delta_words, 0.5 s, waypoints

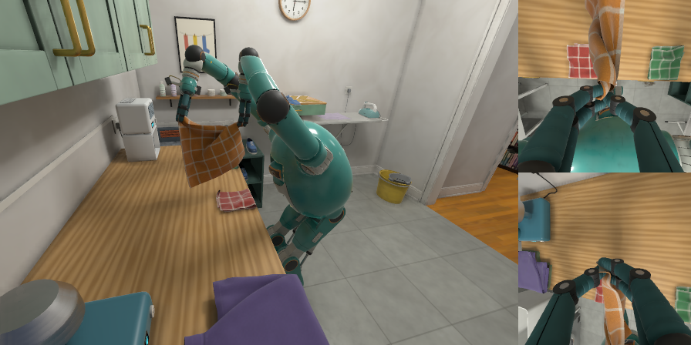R -285 214 873, -21 90 -39, -33 31 89, 0, tips 0 -5 146, 12 -1 146, -12 5 147. L -62 238 938, -11 99 -2, -24 0 97, 0, tips 0 5 146, 12 -7 147, -12 -4 148. Base. Camera 1433, 1 44 90, 100 -3 0

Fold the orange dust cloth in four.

R left 5 up 5 away 11 cw 1 tipleft 5 open 1t500520489i500487492m500485493 L left 25 down 36 away 15 tipnear 2 cw 1 tipleft 10t500478488i500517491m500518490 B500500500
